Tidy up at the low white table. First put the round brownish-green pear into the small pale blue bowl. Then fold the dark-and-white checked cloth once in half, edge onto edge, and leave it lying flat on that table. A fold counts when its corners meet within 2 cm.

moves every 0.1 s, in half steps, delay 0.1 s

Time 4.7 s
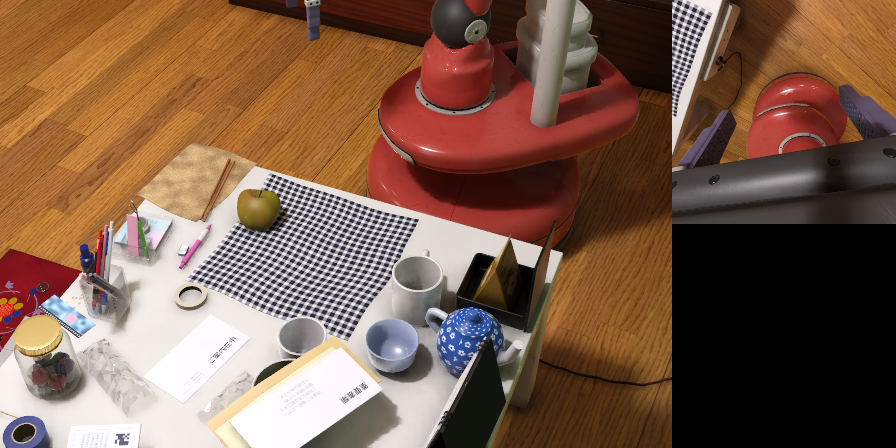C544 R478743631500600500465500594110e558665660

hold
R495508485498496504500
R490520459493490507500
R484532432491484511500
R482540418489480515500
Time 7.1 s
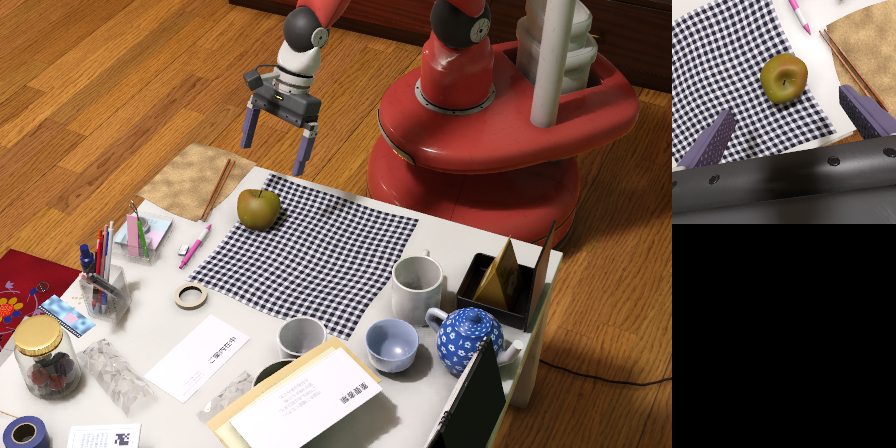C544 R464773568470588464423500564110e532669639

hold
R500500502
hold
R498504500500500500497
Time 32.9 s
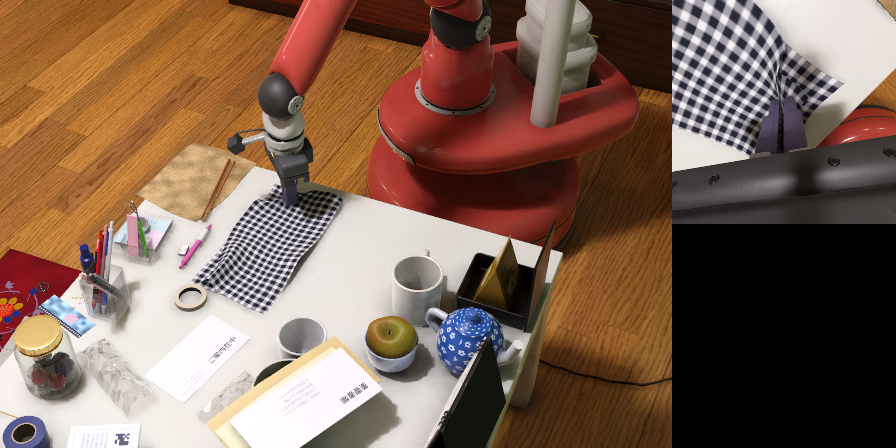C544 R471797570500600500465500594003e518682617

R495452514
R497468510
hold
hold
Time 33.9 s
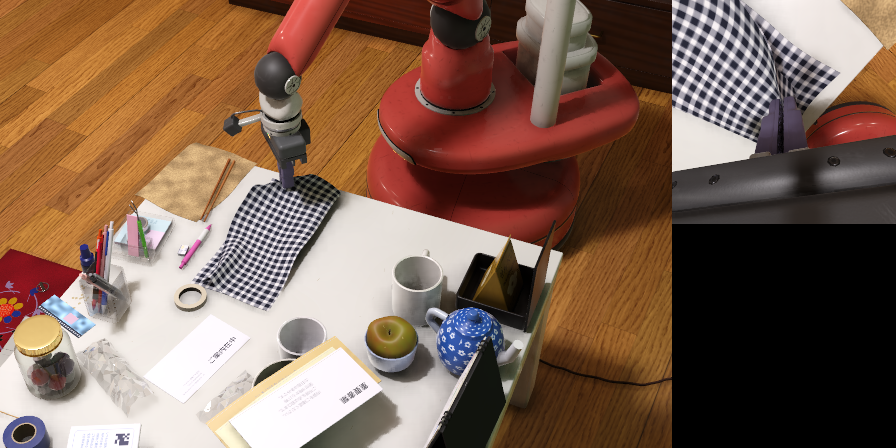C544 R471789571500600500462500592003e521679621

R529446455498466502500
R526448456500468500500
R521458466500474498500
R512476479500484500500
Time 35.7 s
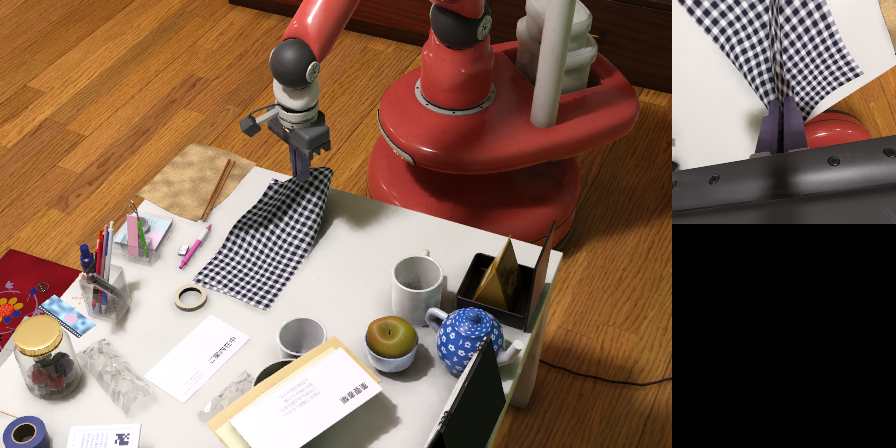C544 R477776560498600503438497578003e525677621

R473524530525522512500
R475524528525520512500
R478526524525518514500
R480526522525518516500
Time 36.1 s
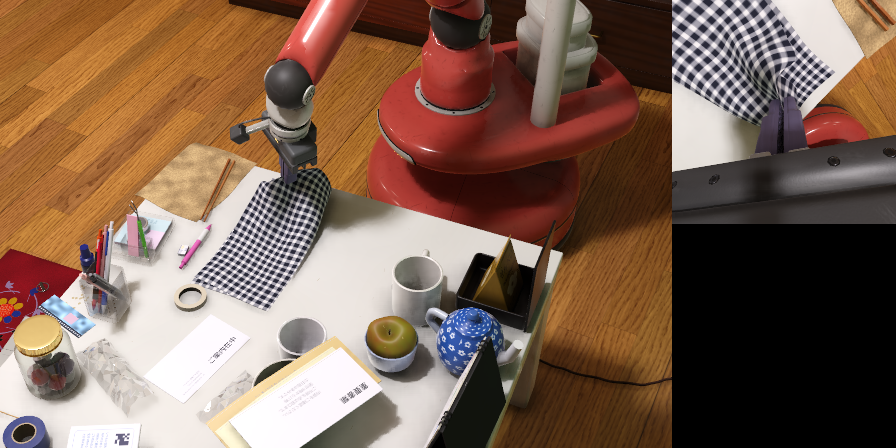C544 R470782567492597523453475585003e523683611

R486526521527516517500
R488526519527516517500
R488524517525514514500
R493514511515508510500
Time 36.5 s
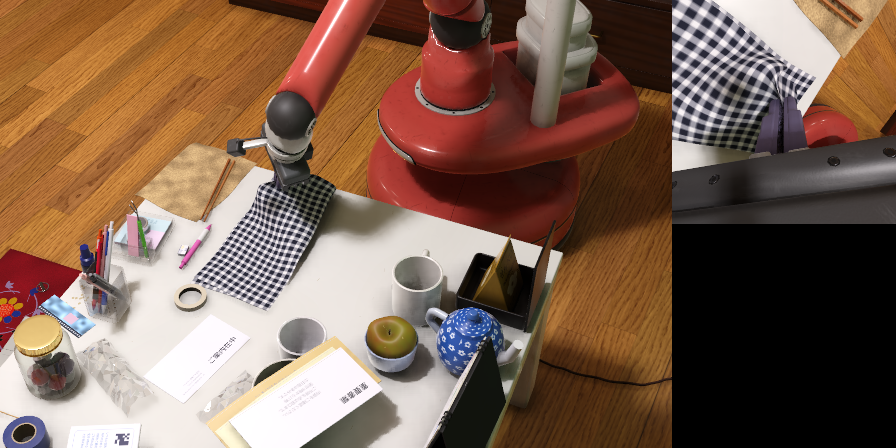C544 R467787570485590540466457584003e524688604

hold
hold
R500498502500500500500
hold
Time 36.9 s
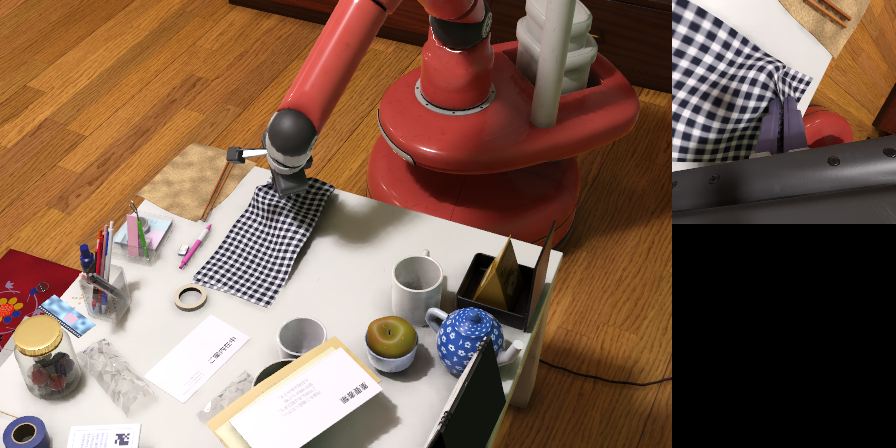C544 R466789572483587547471450582003e524690600

R491500507
R485502513500500500537
R487502513
R495500506
hold
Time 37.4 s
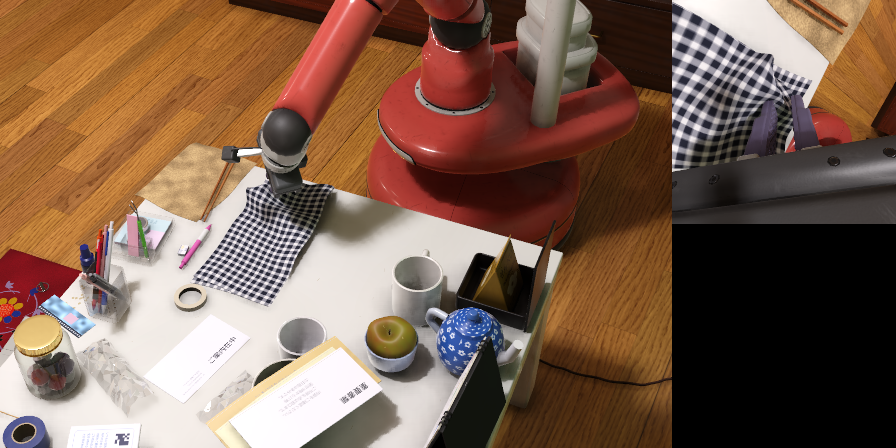C544 R464790574483587547471450582031e522691601

hold
hold
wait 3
R500476502500500500504
R500450502500500500508
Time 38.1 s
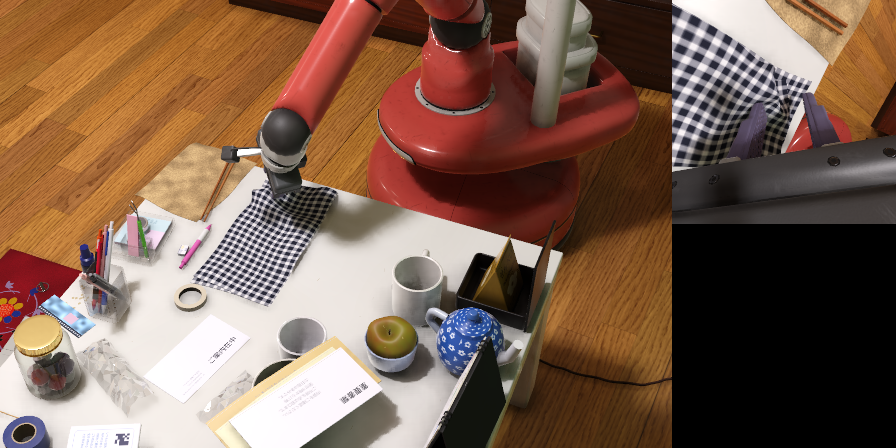C544 R464789573483586547471450581041e522691601

R502432502
R506428503500500500513
R510424503
R514424505500500500509
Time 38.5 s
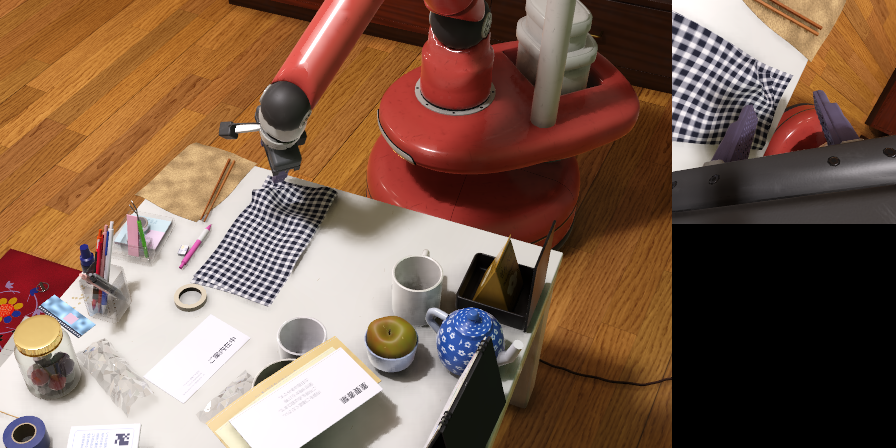C544 R465773574483587547471450582061e526685607

R515432508
R513446507
R508468505
hold
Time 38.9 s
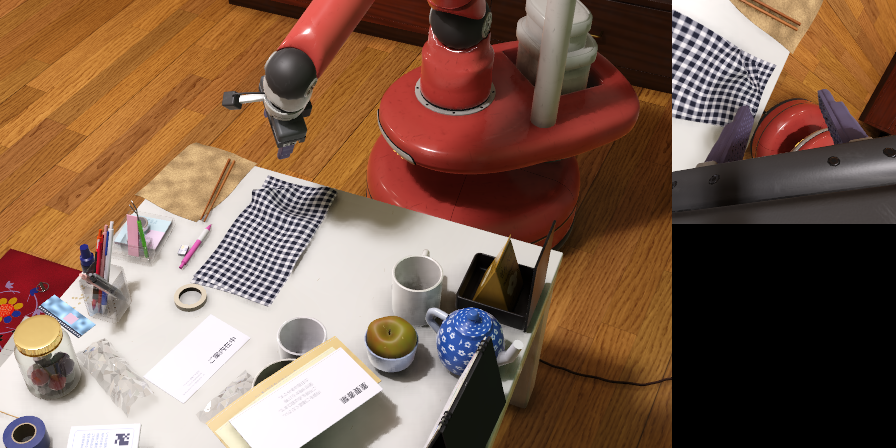C544 R467763575483587547471450582070e529681611

hold
hold
R495524506486500495482
R489550511471500489464
R484562517463500488500
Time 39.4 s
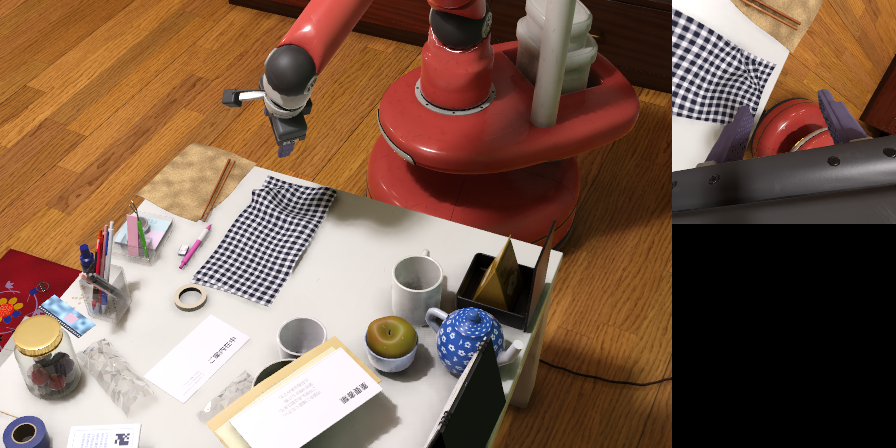C544 R467766575485590542470456584070e527680614

R487562515463498488460
R487562513463498486460
R485562513465498487460
R487562511467498489460
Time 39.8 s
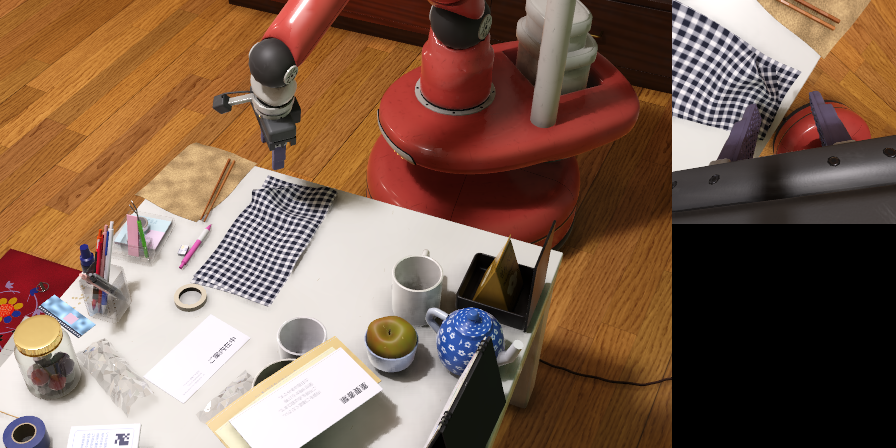C544 R464778578493598520466479592045e524679619

R491564507471498491469
R496562504482500494500
R498558500
R500546496
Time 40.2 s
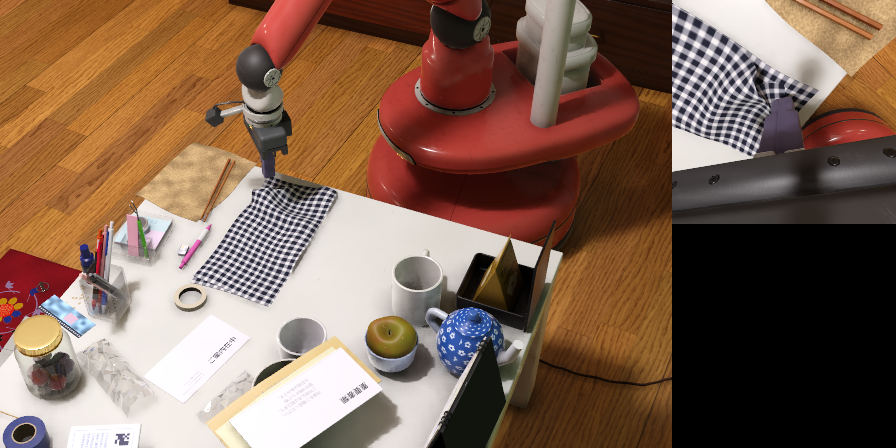C544 R462792579500600501465499594000e516680622

R500534500500502500500
R501516510498514500500
R500504520498528500500
R500500524500534500500
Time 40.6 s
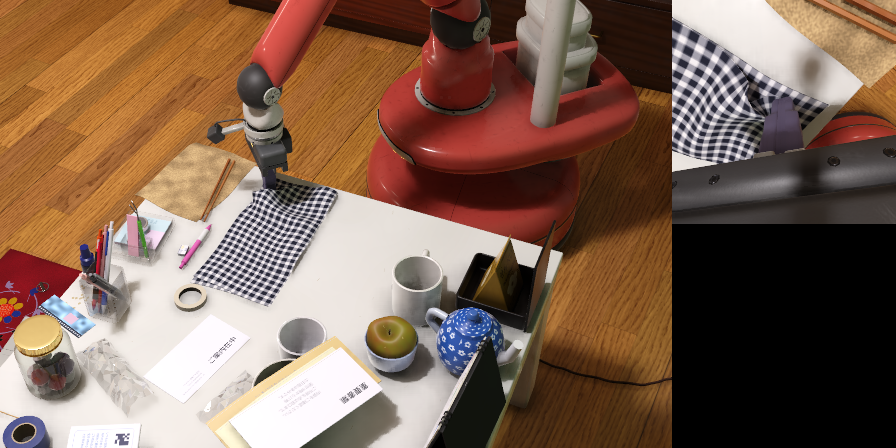C544 R462799579500600500468500595000e513683620

R498500522500534500500
R499500514500522500500
hold
hold
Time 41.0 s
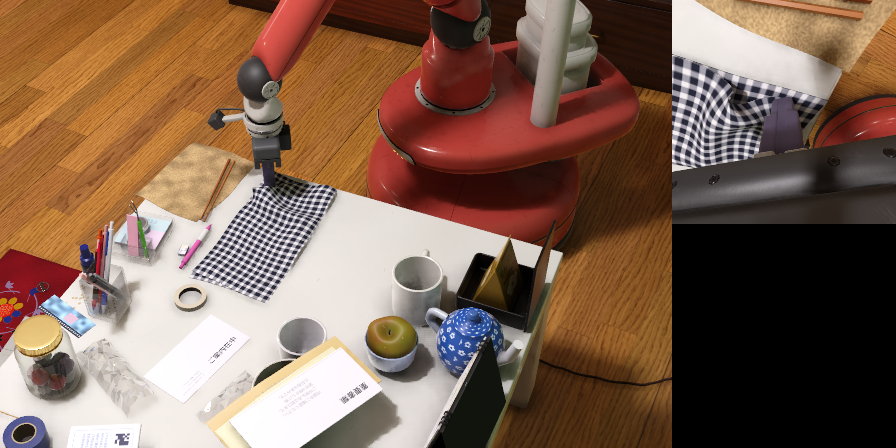C544 R461799583500600499490501599000e515682620

R500484504502508500500
R500466502500518500500
R498452496500526500500
R497450490500528500538
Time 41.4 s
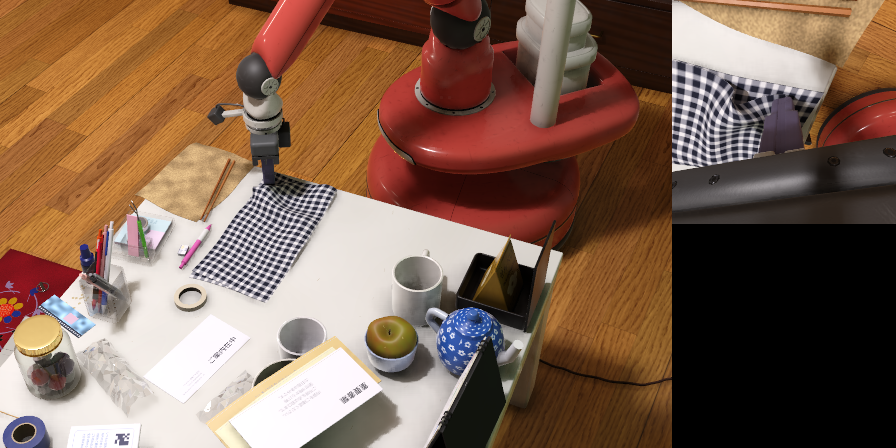C544 R461795583500600500499500600000e517680621

R493464473500530500500
R486480458500530500540
R485494452500528500540
R486496458500524500531
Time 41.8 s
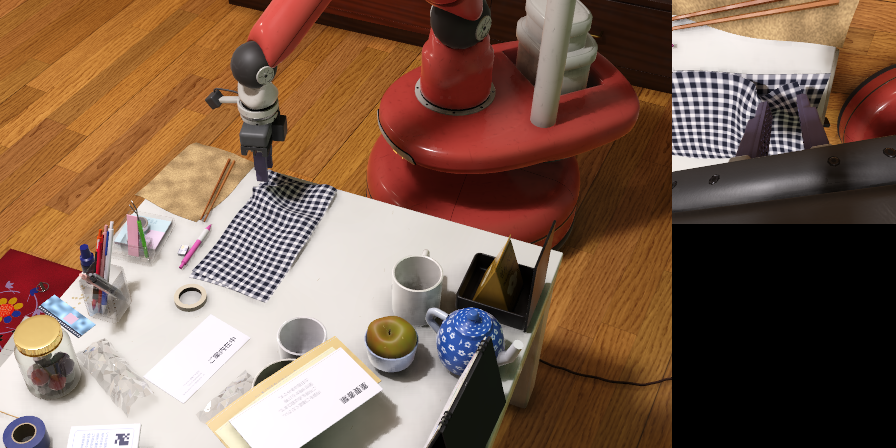C544 R459789578500600500518500598035e518681619

R492496475500516500500
hold
hold
hold
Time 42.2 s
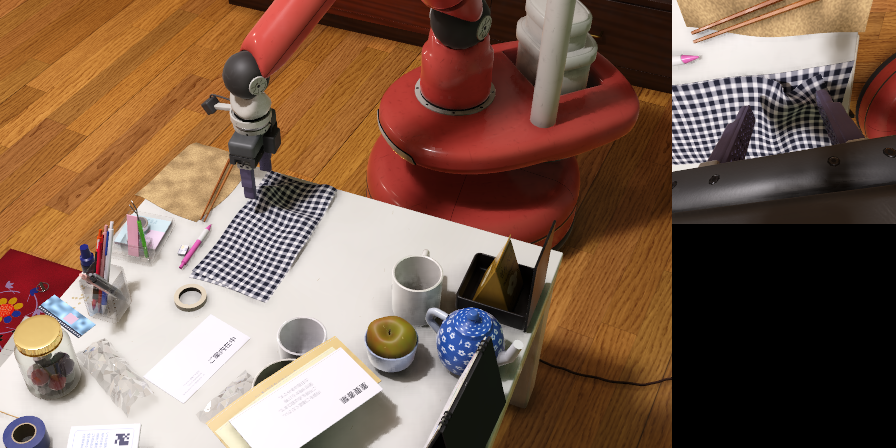C544 R457789572500600500530500595066e517683615

R502516502
R502534502
R502542502
R502538502
R502528502
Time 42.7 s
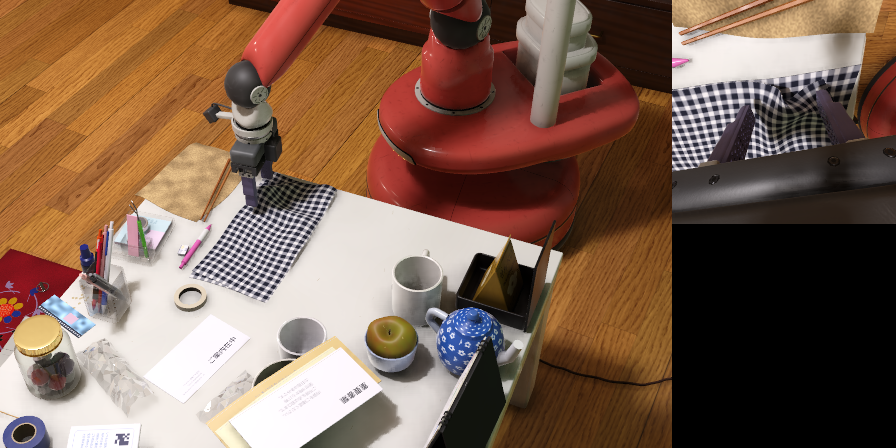C544 R458796572500600500530500595066e515686613

R500520502500500500509
R500510502
hold
hold
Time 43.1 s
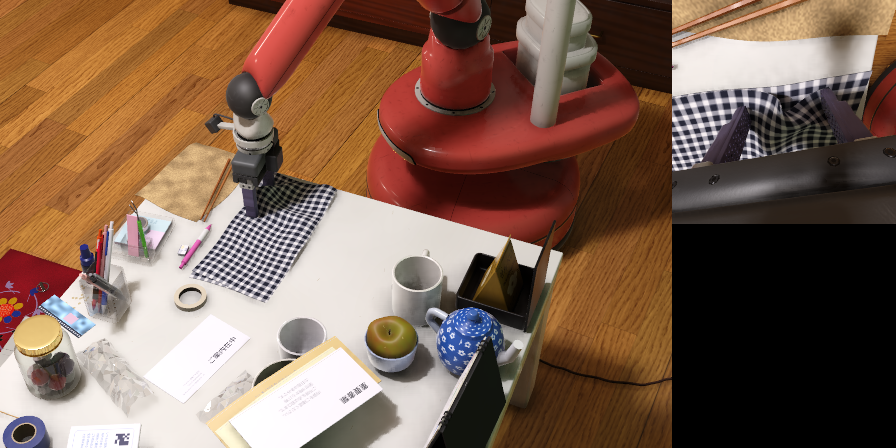C544 R458799572500600500530500595075e514687612

R502500502500500500507
hold
R500500500500500500507
hold
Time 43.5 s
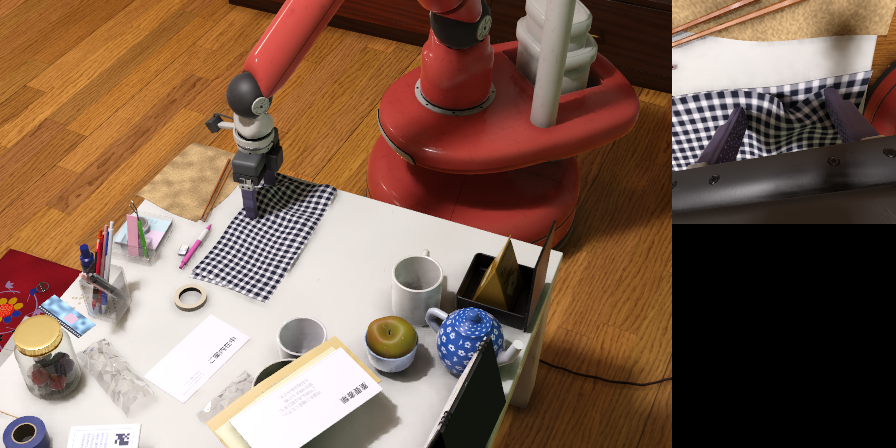C544 R458799573500600500530500595082e514687612

hold
hold
R502500504500498500508
R503500508500498500515
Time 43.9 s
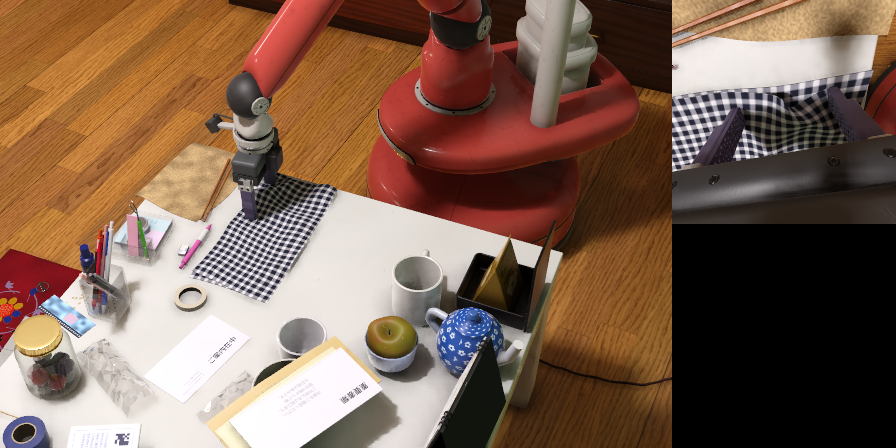C544 R458799572500600500530500595095e514687612

R505500511
R503500510500500500507
R503500510
R503500508
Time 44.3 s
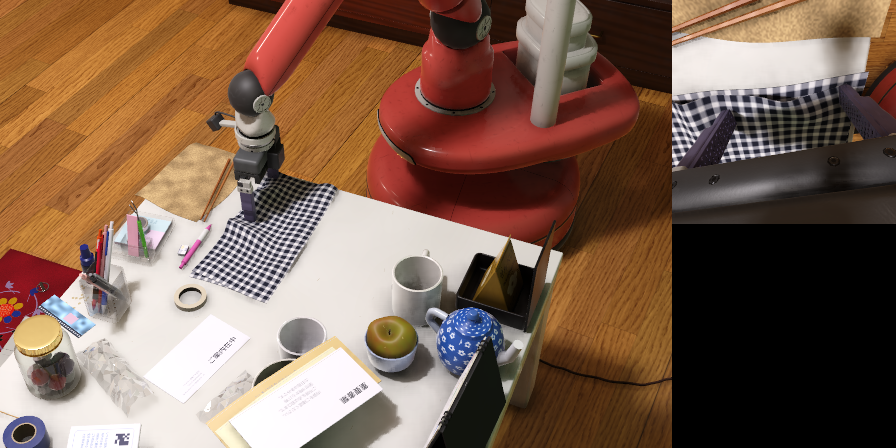C544 R458799574500600500530500596110e514686613

hold
R502500504
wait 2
R500484502
R500466502
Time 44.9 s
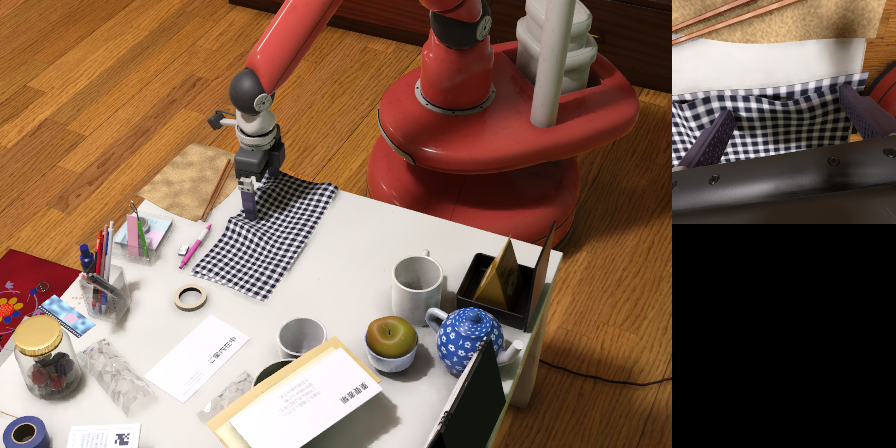C544 R459799575500600500530500596110e515686613

R500456502
R502458502e520488504
R500472500e514494499
Re504500498
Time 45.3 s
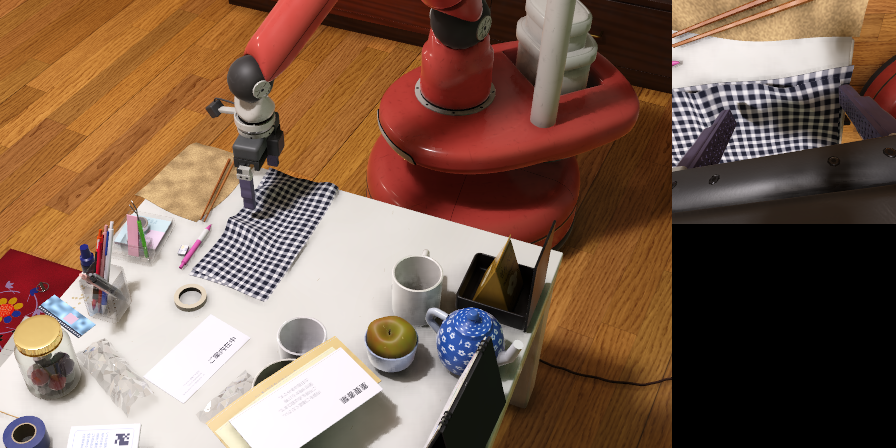C544 R459792575500600500530500595110e518683615

hold
hold
R492498479500500500487
R482500456500500500469
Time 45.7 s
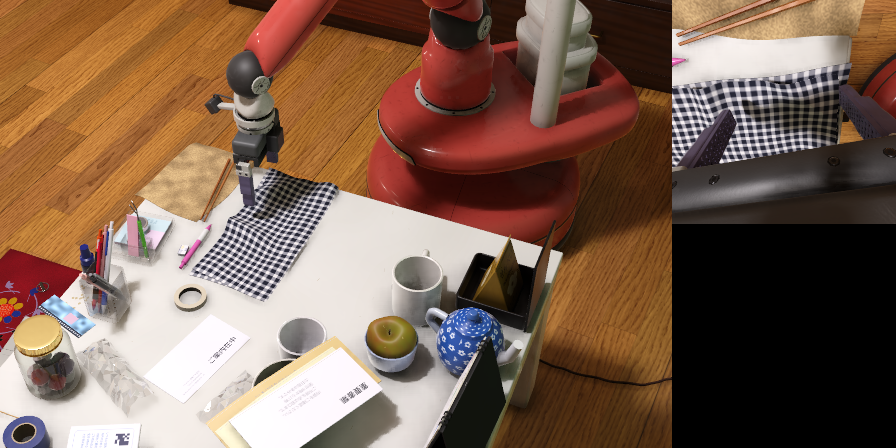C544 R458791575500600500530500596110e518683615

R476500439
R472500435500500502475
R472504433
R476512441
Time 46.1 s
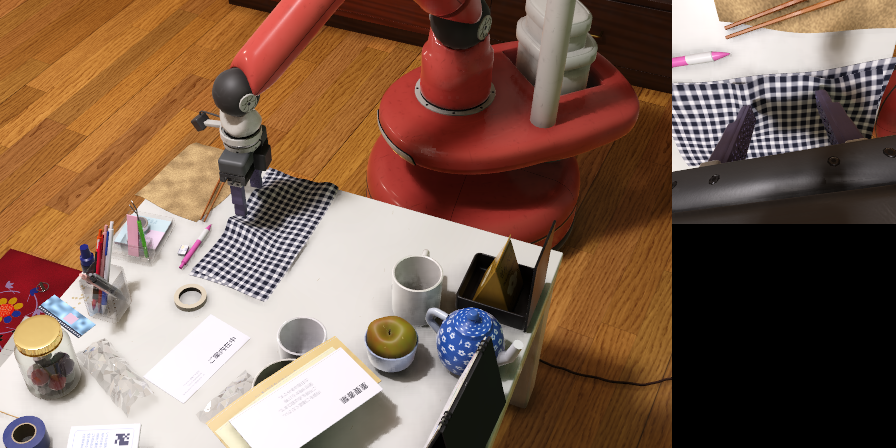C544 R453791562500600501530499595064e515689609

R483524464498500500500
R493534485
R498534496
R500526498500500500504
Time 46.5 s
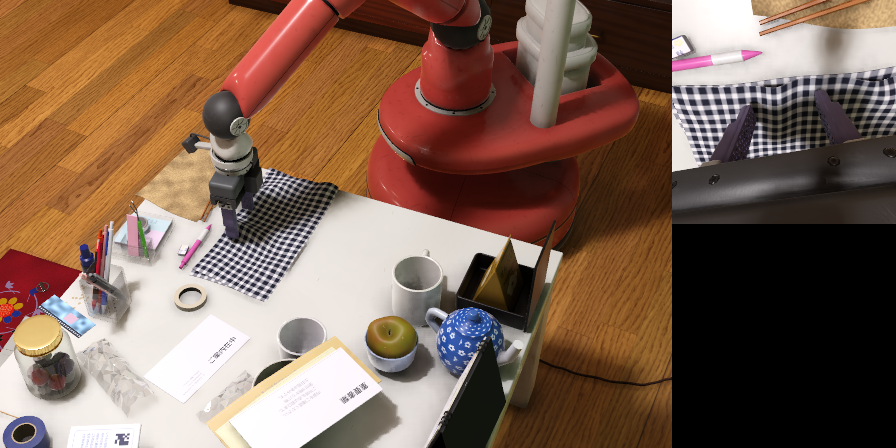C544 R450797555500600500530500596064e511696603

R498512496
R497502492498500500504
R497502490
R497500490500500500504
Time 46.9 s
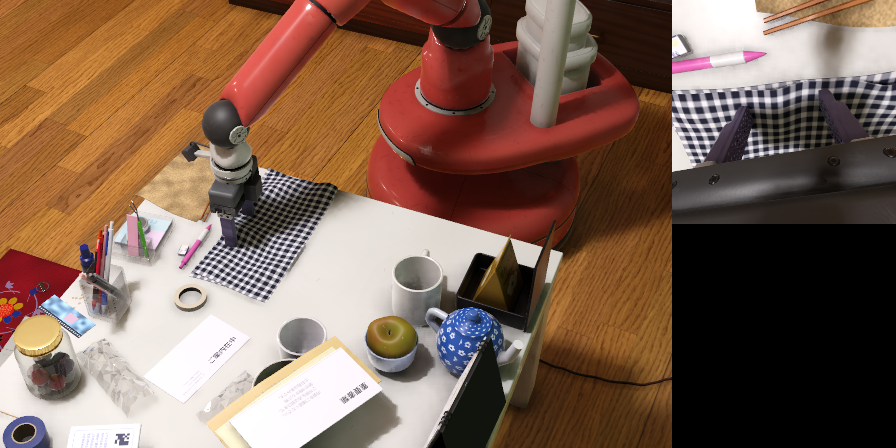C544 R449799553500600500530500595071e509698601

R497500488
R499496490
R499478494
R502460502
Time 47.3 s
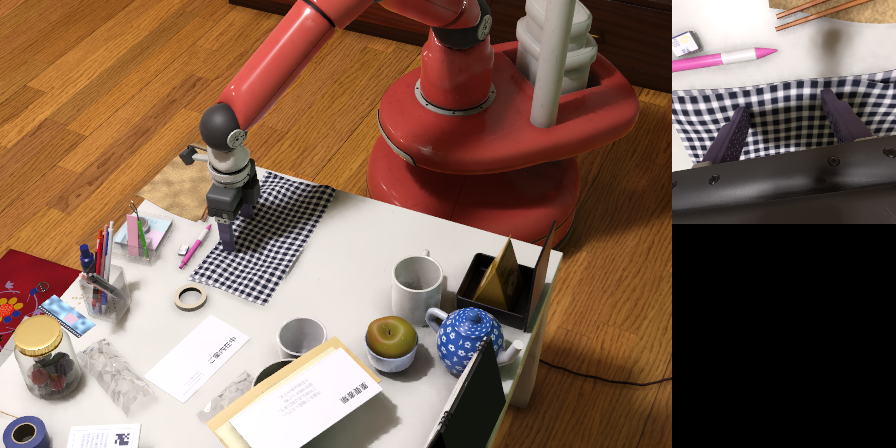C544 R449799551501600500530500595075e509700600

R507454527
R517462552
R521478572
R526492581500500500503
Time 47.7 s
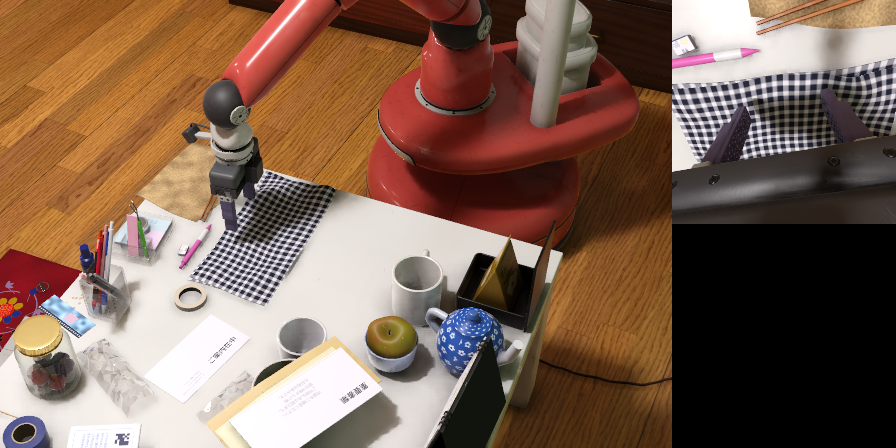C544 R451791558500600500530500595075e512694605

R525498577
R520498562
R511498535
R505498513
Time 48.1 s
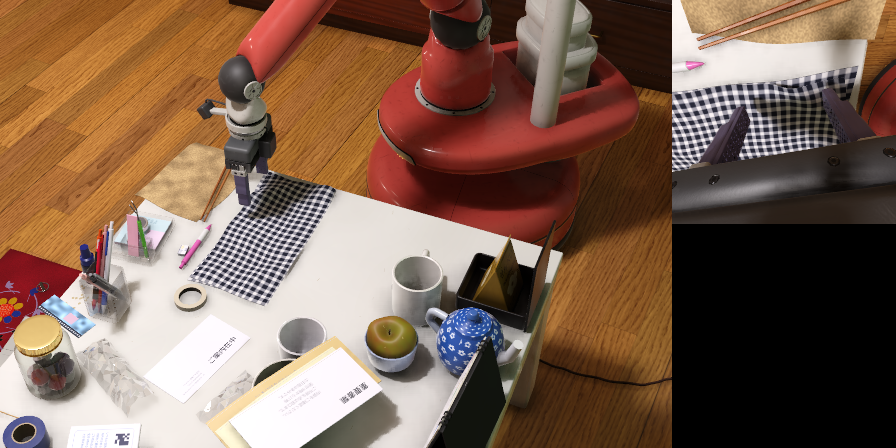C544 R456791572500600500530500595078e516685613

hold
hold
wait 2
R504520504500500500505
R507540507500500500508
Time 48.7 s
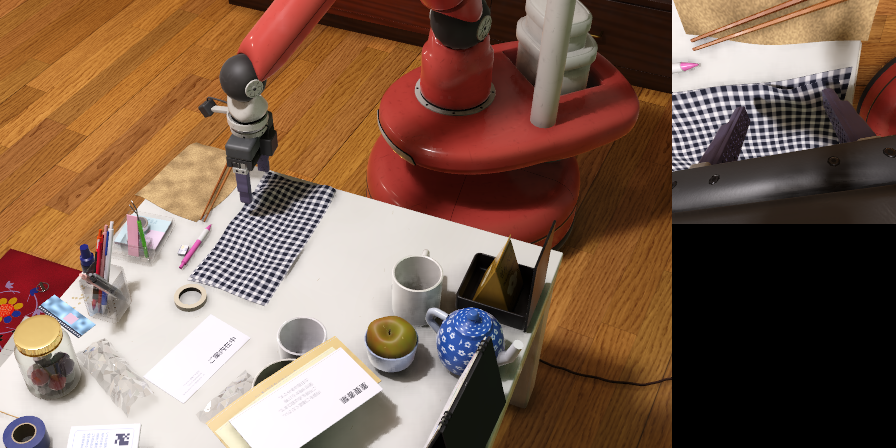C544 R456791573500600500530500595079e517684614

R509544507
R508532505498500502504
R506516505
R504504504500500500504
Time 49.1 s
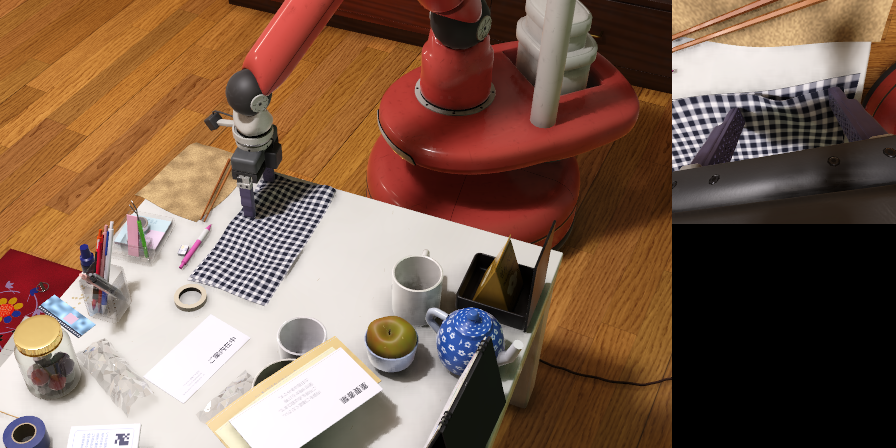C544 R457799574500600500530500595090e515686612

R504502504
R504500504500500500505
R503500506
hold
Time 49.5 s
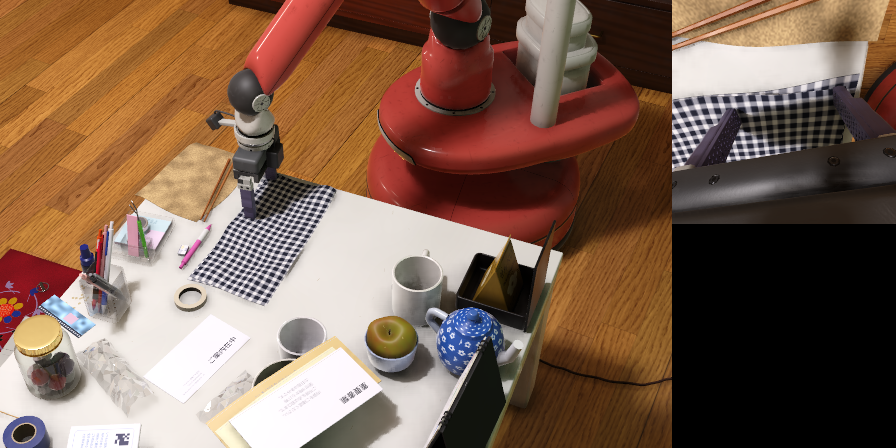C544 R458799575500600500530500595099e515686613

R502500504
hold
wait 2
R502478502
R502452502500500500503
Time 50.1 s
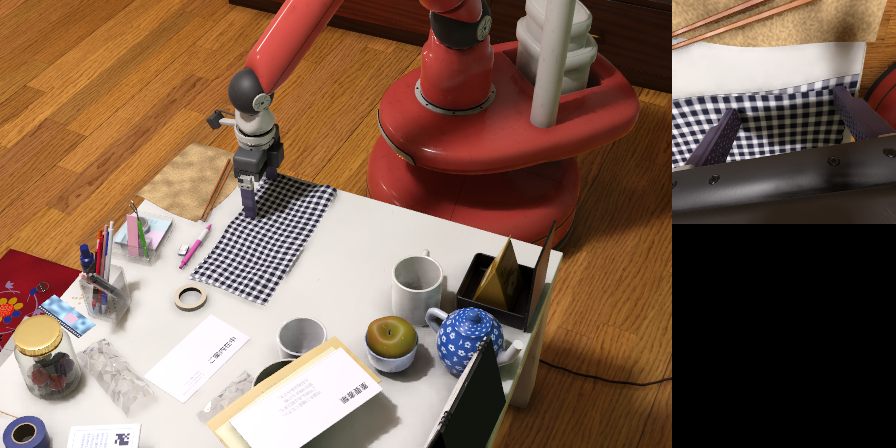C544 R458799575500600500530500595099e515686613

R504428504
R507418509500500500504
R513408513
R518406518500500500504
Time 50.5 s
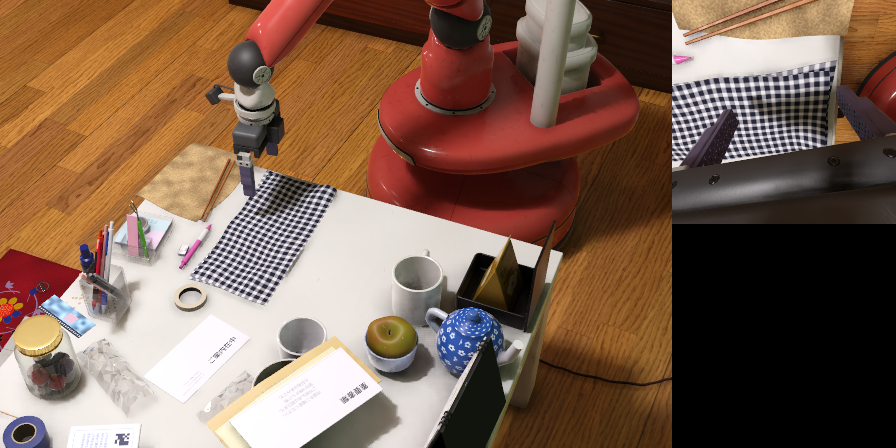C544 R459784576500600500530500595106e520681618

R520414520
R519430516
R511458509
hold
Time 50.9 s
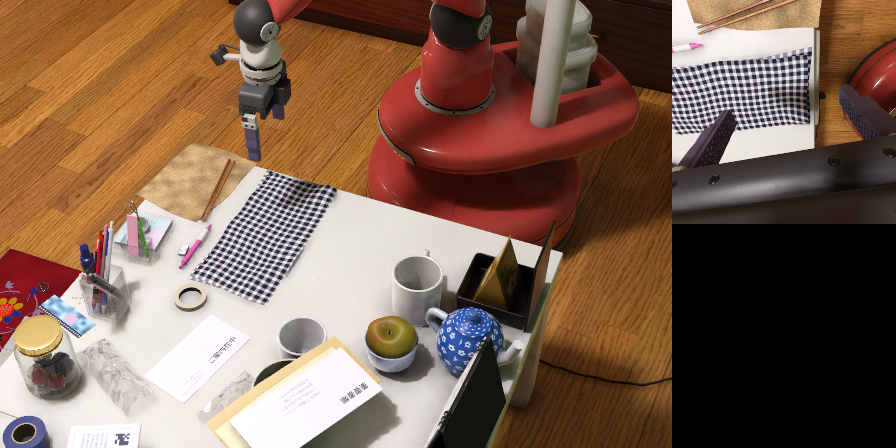C544 R463768579499600500530500595110e528674626

hold
hold
hold
hold
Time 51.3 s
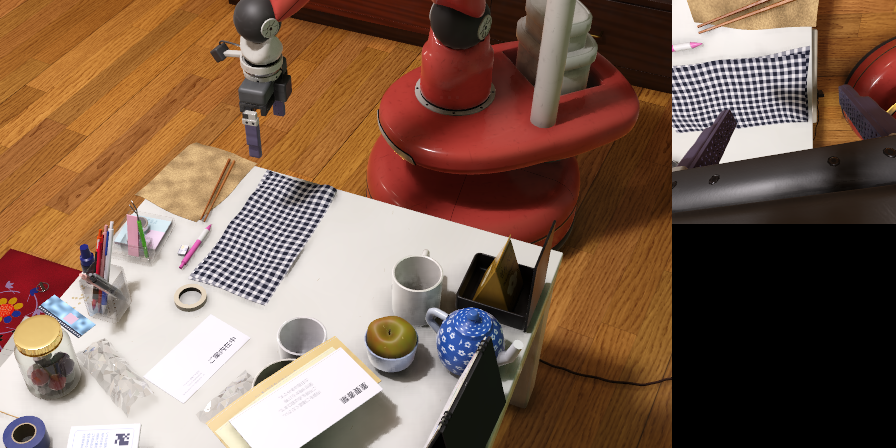C544 R463767580500600500530500595110e528674627

hold
hold
hold
hold
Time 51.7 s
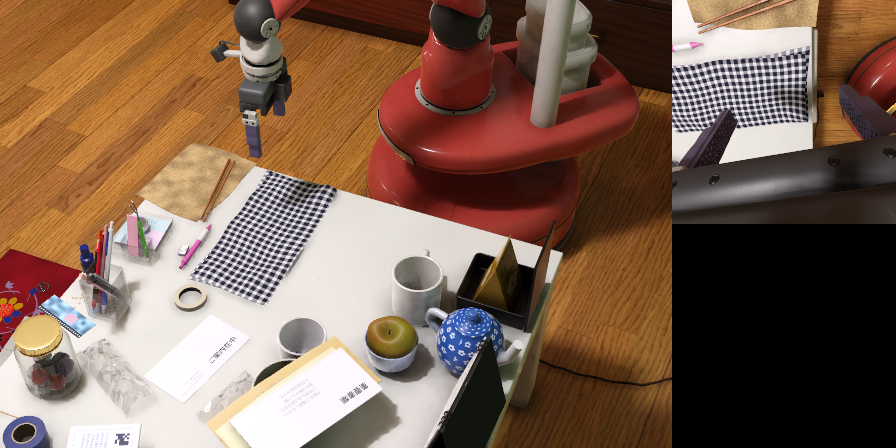C544 R463767580500600500530500595110e528674627

hold
hold
hold
hold
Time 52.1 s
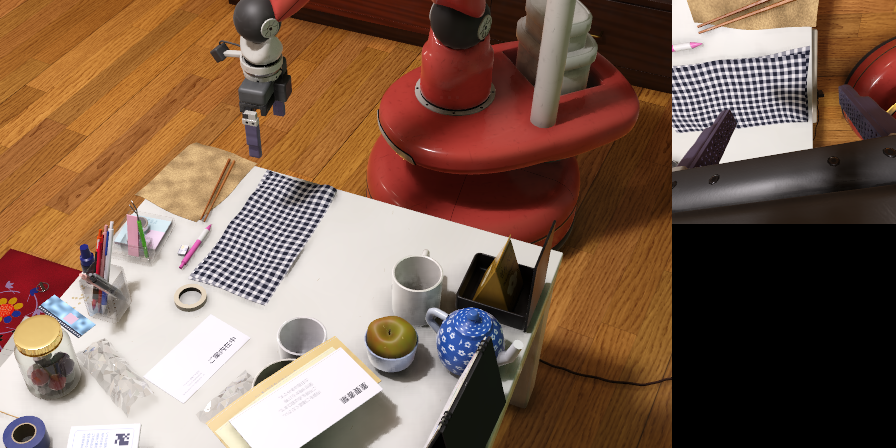C544 R463767580500600500530500595110e528674627

done
